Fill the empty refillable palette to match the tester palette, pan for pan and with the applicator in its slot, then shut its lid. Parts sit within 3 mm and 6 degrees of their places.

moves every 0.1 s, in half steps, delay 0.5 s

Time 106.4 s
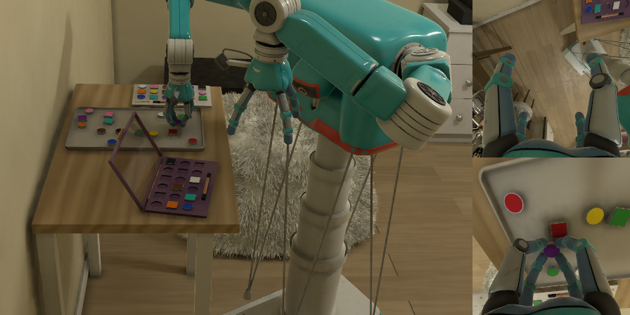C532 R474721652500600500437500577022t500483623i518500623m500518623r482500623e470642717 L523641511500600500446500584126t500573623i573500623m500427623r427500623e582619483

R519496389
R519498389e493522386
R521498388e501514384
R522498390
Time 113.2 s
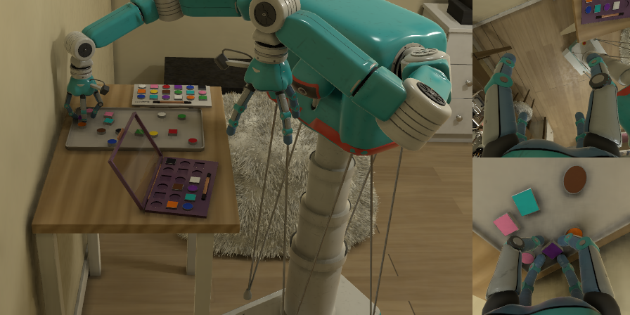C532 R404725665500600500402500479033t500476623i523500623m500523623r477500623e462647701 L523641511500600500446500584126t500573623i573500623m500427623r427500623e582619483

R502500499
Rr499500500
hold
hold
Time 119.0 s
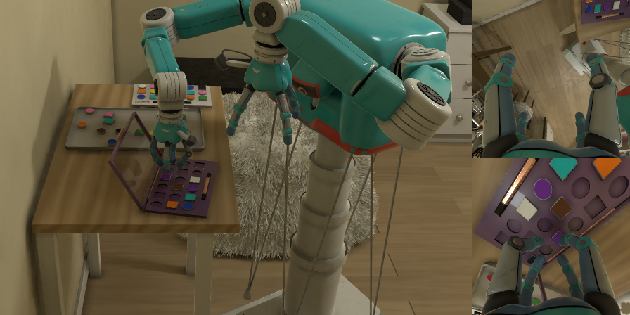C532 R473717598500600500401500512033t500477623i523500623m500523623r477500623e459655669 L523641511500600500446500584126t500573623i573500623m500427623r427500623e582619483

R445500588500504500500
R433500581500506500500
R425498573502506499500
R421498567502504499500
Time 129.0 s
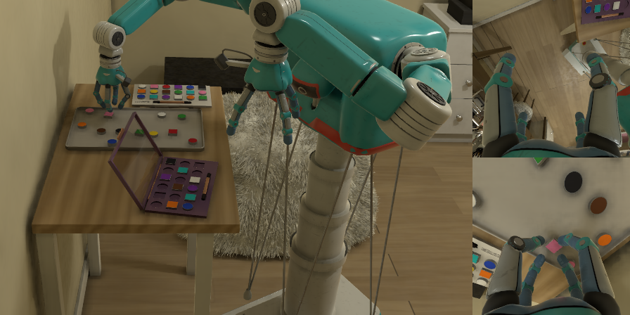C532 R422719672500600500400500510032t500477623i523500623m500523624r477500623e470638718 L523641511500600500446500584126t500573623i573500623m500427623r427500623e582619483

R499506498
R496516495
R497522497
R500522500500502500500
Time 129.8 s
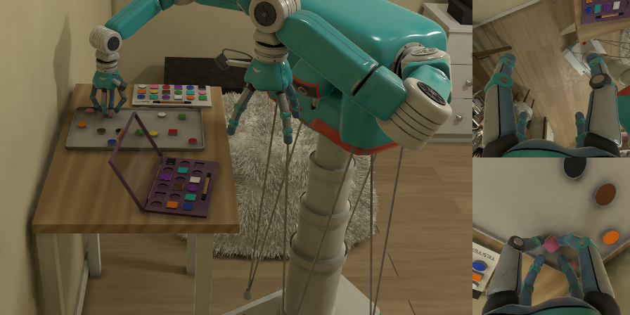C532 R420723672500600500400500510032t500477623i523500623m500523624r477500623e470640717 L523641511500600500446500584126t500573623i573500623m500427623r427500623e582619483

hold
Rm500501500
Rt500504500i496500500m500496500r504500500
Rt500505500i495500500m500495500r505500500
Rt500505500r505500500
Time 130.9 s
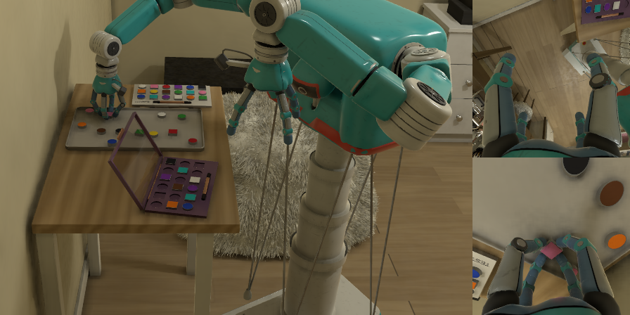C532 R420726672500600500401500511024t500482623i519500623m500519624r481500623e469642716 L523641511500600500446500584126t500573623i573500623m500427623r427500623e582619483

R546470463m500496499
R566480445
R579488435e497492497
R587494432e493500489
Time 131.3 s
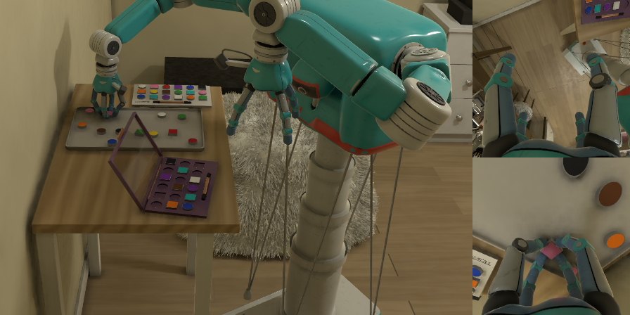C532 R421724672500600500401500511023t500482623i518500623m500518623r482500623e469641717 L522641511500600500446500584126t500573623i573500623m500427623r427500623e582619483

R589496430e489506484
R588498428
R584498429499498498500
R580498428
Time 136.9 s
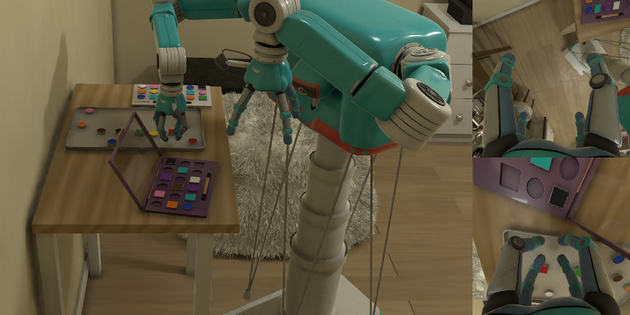C532 R469717634500600500416500554033t500477623i523500623m500523623r477500623e464648705 L523641511500600500446500584126t500573623i573500623m500427623r427500623e582619483

R478502595502520499500
R482508578502516499500
R487512559500512500500
R492510538500508500500
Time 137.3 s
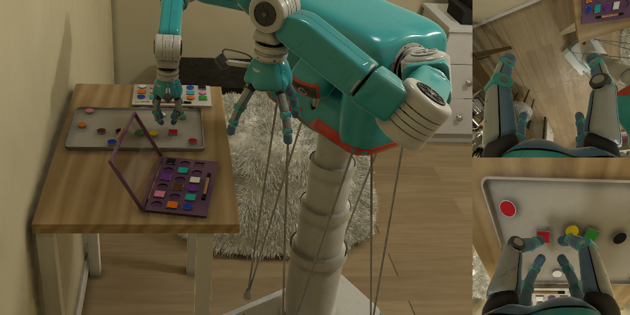C532 R464717657500600500425500566033t500477623i523500623m500523623r477500623e474636724 L523641511500600500446500584126t500573623i573500623m500427623r427500623e582619483

R495506518500504500500
R498504507500502500500
R499502502500502500500
R501500502
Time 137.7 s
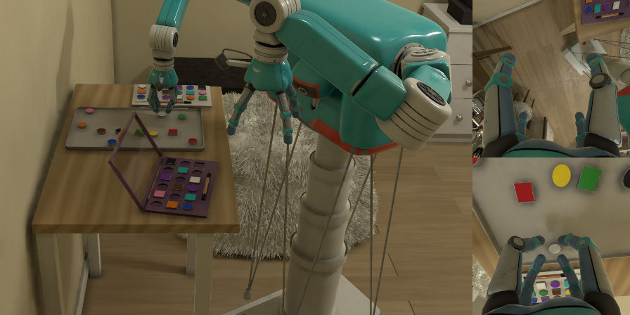C532 R460719674500600500434500575033t500477623i523500623m500523623r477500623e482627731 L523641511500600500446500584126t500573623i573500623m500427623r427500623e582619483

hold
hold
hold
R500506500
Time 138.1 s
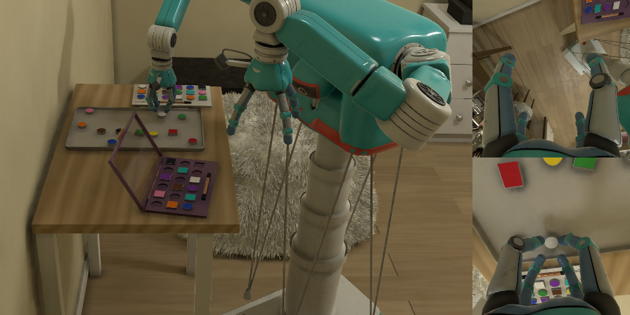C532 R459721676500600500436500577033t500477623i523500623m500523623r477500623e483627732 L523641511500600500446500584126t500573623i573500623m500427623r427500623e582619483

R500514500
R502520501
R502520501
R502514501
R501506502
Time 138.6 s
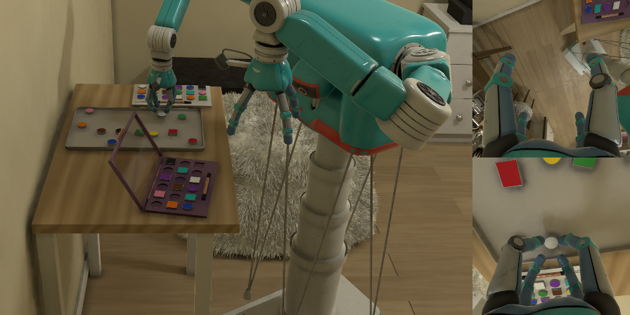C532 R459722676500600500436500577033t500477623i523500623m500523623r477500623e483627732 L523641511500600500446500584126t500573623i573500623m500427623r427500623e582619483

hold
R502498499r499500500
Ri501500500
hold
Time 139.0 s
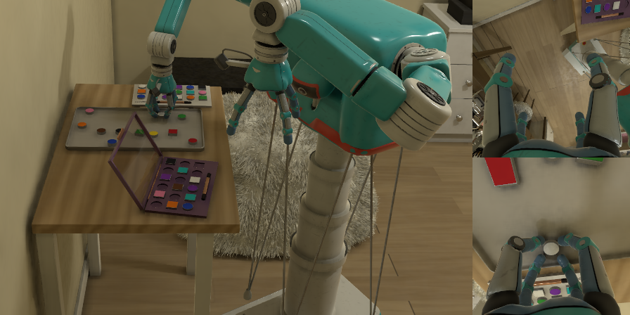C532 R459726677500600500436500577033t500477623i523500623m500523623r477500623e482631731 L523641511500600500446500584126t500573623i573500623m500427623r427500623e582619483

Rt500504500i496500500m500496500r504500500
Rt500505500m500495500r505500500
Rt500505500i495500500m500495500
Rt500505500i495500500m500495500r505500500
Rt500505500i495500500m500495500r505500500
R500492500t500501499i499500499m500498499r501500499
R501486498t500503498i495500498m500495498r505500498
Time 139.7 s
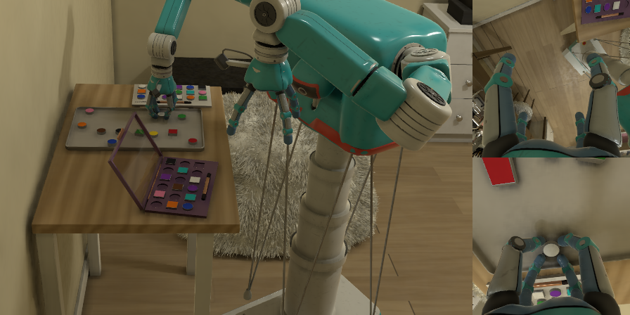C532 R459726677500600500436500577027t500480623i521500623m500521623r479500623e482631731 L523641511500600500446500584126t500573623i573500623m500427623r427500623e582619483

R507474488m500495497
R513468472r504500498
R522474444i496500498
R529484417
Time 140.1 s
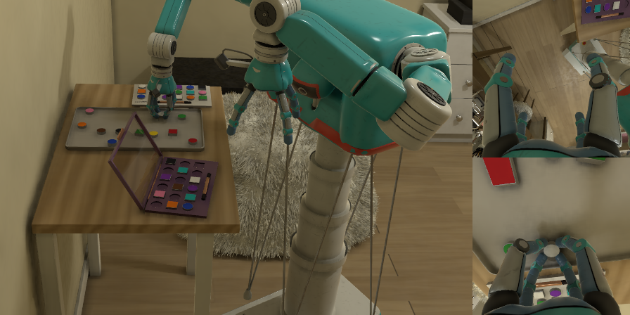C532 R459726676500600500436500577023t500483624i518500624m500519624r482500624e482631731 L523641511500600500446500584126t500573623i573500623m500427623r427500623e582619483

R533492400e451556451
R529496395e447564436
R527496395e448562425
R523496394
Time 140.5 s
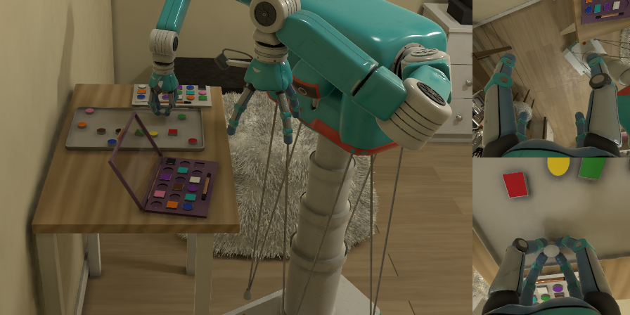C532 R462721670500600500436500577022t500483623i518500623m500518623r482500623e480631730 L523641511500600500446500584126t500573623i573500623m500427623r427500623e582619483

R518496391
R515496390
R511496391
R508496392
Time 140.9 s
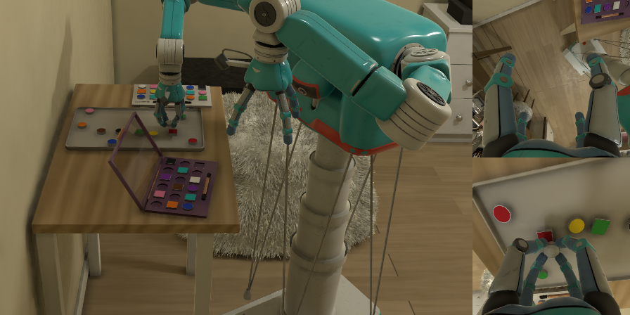C532 R469720648500600500436500577022t500483623i518500623m500518623r482500623e470644717 L523641511500600500446500584126t500573623i573500623m500427623r427500623e582619483

R504496393
R501496392e489516393
R497494391e496508393
R493494390e502504396
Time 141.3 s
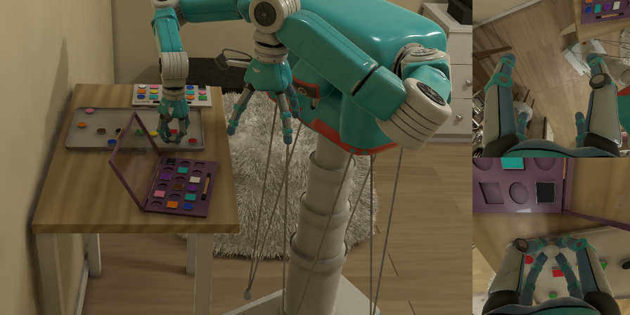C532 R472720624500600500436500577022t500483623i518500623m500518623r482500623e462655695 L523641511500600500446500584126t500573623i573500623m500427623r427500623e582619483

R489494391
R487494394
R483496395
R480500398
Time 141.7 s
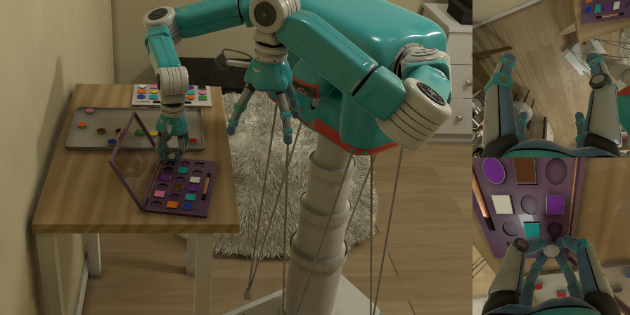C532 R472720601500600501436500577022t500483623i518500623m500518623r482500623e460660672 L523641511500600500446500584126t500573623i573500623m500427623r427500623e582619483

R483508415
R487514437
R493516469
R497514488
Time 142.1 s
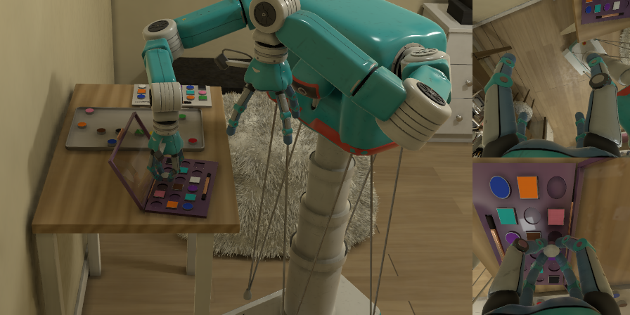C532 R470720577501600501436500577022t500483623i518500623m500518623r482500623e464660649 L523641511500600500446500584126t500573623i573500623m500427623r427500623e582619483

R499510498
hold
R502500501
hold
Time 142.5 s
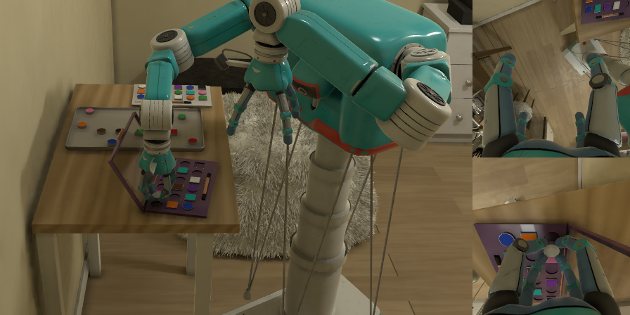C532 R467723563501600501436500577022t500483623i518500623m500518623r482500623e471660635 L523641511500600500446500584126t500573623i573500623m500427623r427500623e582619483

hold
hold
Rt500502499i498500499m500498499r502500499
R502498501t500501500i499500500m500499500r501500500
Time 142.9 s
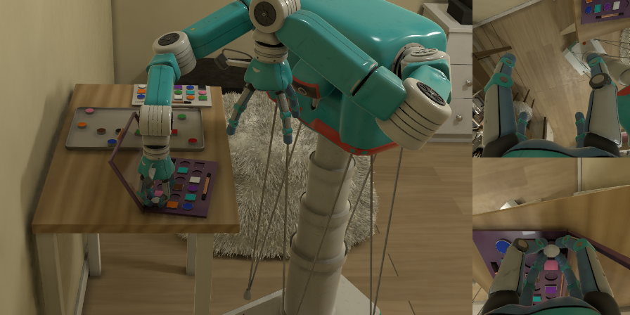C532 R467725562500600500436500577022t500483623i518500623m500518623r482500623e472661634 L523641511500600500446500584126t500573623i573500623m500427623r427500623e582619483

R502496501t500498500i501500500m500501500r498500500
R502494499t500497500i503500500m500503500r497500500
R498492492t500496500i504500500m500504500r496500500
R498494486t500496500
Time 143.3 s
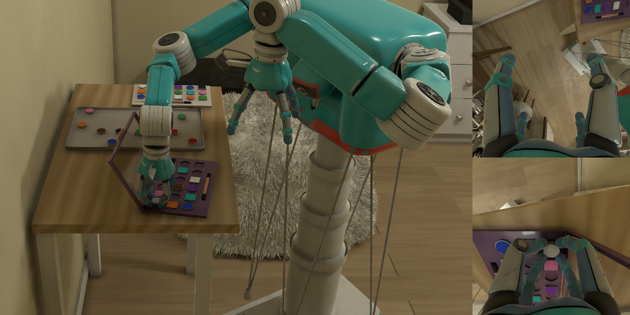C532 R467725562500600500436500577022t500483623i518500623m500519623r482500623e472661634 L523641511500600500446500584126t500573623i573500623m500427623r427500623e582619483

R498496486m500502500
R499496490
R499490496r499500500
R501484502
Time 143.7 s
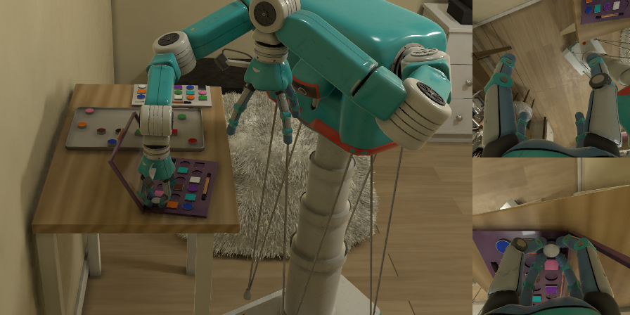C532 R467725562500600500436500577027t500480623i520500623m500520623r480500623e472661634 L523641511500600500446500584126t500573623i573500623m500427623r427500623e582619483

R501474512
R505468526
R510468551500502500500e467492555
R514474579500504500500e460494580
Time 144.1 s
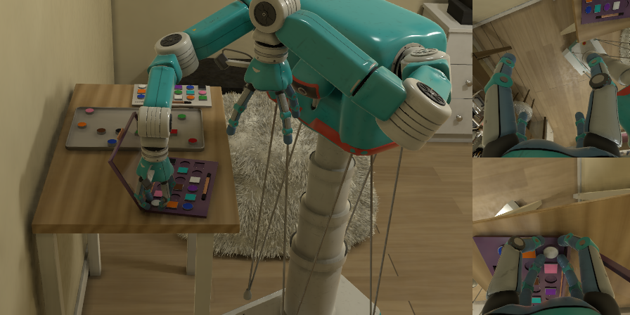C532 R467724559500600500436500577032t500477623i523500623m500523623r478500623e473660631 L523641511500600500446500584126t500573623i573500623m500427623r427500623e582619483

R516486597e461500598
R521496606500502500500
R524498610502504499500
R522494610
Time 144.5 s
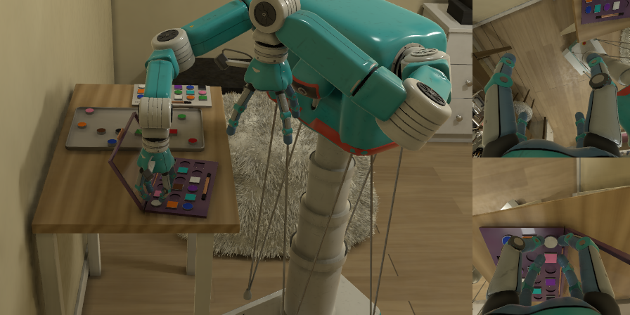C532 R467718565500600500436500577032t500477623i523500623m500523623r477500623e469658637 L523641511500600500446500584126t500573623i573500623m500427623r427500623e582619483

R518494609499502498500
R511496607499502498500
R505498609502504499500
R498498613e509474609
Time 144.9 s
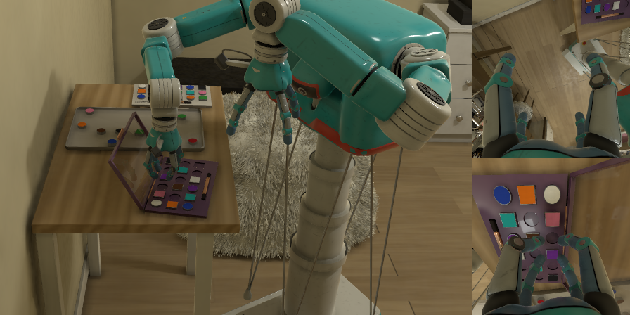C532 R471717587499600500438500579032t500477623i523500623m500523623r477500623e461659659 L523641511500600500446500584126t500573623i573500623m500427623r427500623e582619483

R487498611500502500500e516464610
R476500608500504500500
R462500604
R452498596
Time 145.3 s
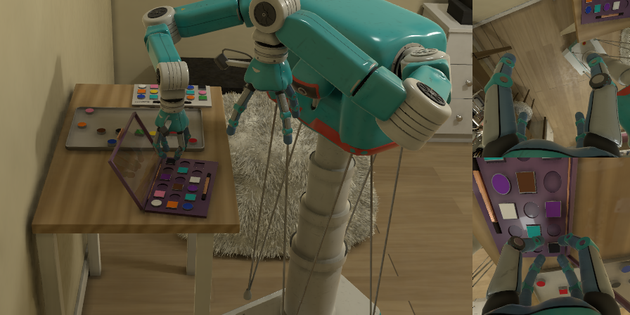C532 R472717611500600500440500580032t500477623i523500623m500523623r477500623e460658682 L523641511500600500446500584126t500573623i573500623m500427623r427500623e582619483

R450502576499502498500
R456508552
R469510529502502499500
R483510513
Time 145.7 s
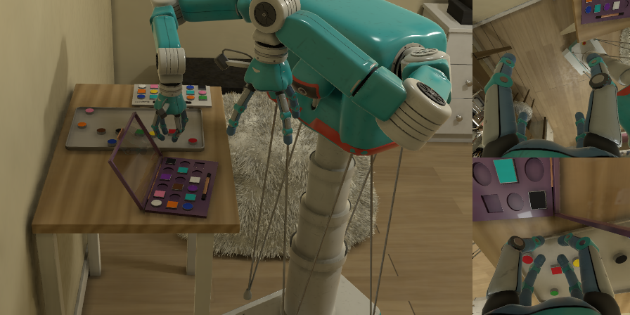C532 R468717631500600500442500581032t500477623i523500623m500523623r477500623e463652700 L523641511500600500446500584126t500573623i573500623m500427623r427500623e582619483

R495506504
R498502501
hold
hold
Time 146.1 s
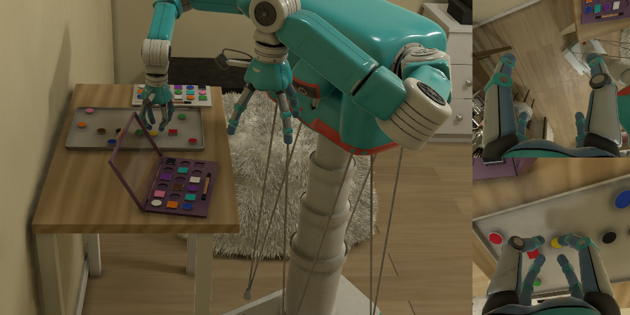C532 R457719646501600500443500582032t500477623i523500623m500523623r477500623e469645715 L523641511500600500446500584126t500573623i573500623m500427623r427500623e582619483

hold
R502506499
R502516499
R500522500
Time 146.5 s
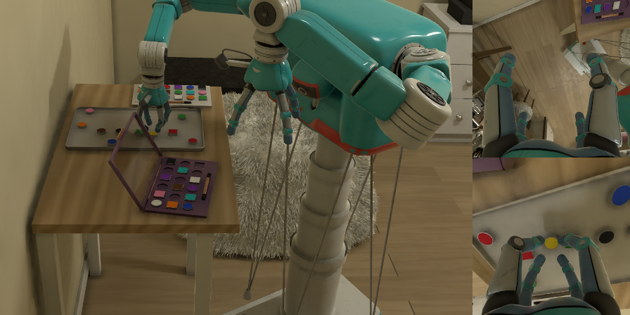C532 R456721646501600500443500582032t500477623i523500623m500523623r477500623e469646714 L523641511500600500446500584126t500573623i573500623m500427623r427500623e582619483

R500520500
R502514499
R502506501
hold
hold
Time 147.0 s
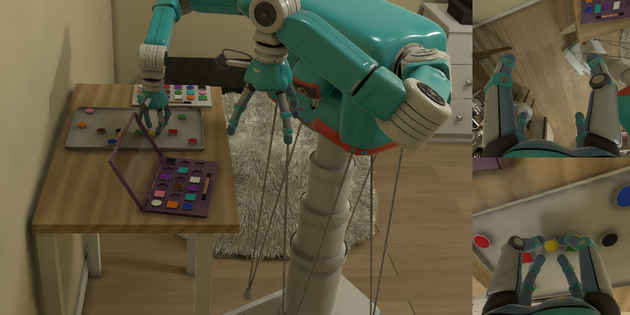C532 R456724646501600500443500582032t500477623i523500623m500523623r477500623e468648714 L523641511500600500446500584126t500573623i573500623m500427623r427500623e582619483

Rt500505500i495500500m500495500r505500500
hold
Rt500505500i495500500m500495500r505500500
Rt500505500i495500500m500495500r505500500
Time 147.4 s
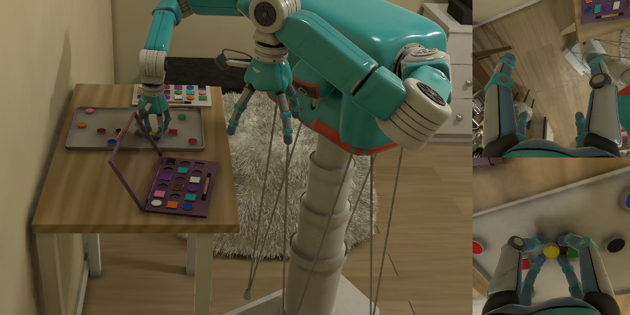C532 R456726646500600500443500582032t500477623i523500623m500523623r477500623e469649713 L523641511500600500446500584126t500573623i573500623m500427623r427500623e582619483

R500496500t500501500i495500500m500499500r503500500
R500490500t500503498i496500498m500496498r504500498
R507480494t500503498i496500497m500495497r505500497
R519468486
R535468470498498501500i496500498
